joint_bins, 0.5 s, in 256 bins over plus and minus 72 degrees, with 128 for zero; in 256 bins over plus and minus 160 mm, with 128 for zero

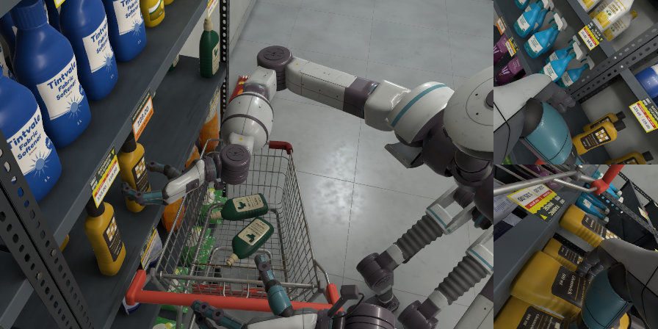R joints 106 72 -74 120 -11 -59 3, 832 -447 1025, 66 -75 3, 75 66 6, 71, tips 21 16 153, 30 107 155, 6 108 154. L joints 85 14 -12 112 51 -75 87, 809 -7 1152, 11 -98 -16, -98 -13 14, 119, tips 21 13 152, 30 -130 154, 6 -130 154. Torso joints 280. Camera 1018 336 1923, -37 -56 -74, -85 52 4

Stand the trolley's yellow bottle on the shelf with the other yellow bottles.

128 128 128 128 129 128 127 174 128 115 129 128 138 128 128 136 128 128 128 128 128 128 128 128 255 128 128 128 128 128 128 128 128 128 128
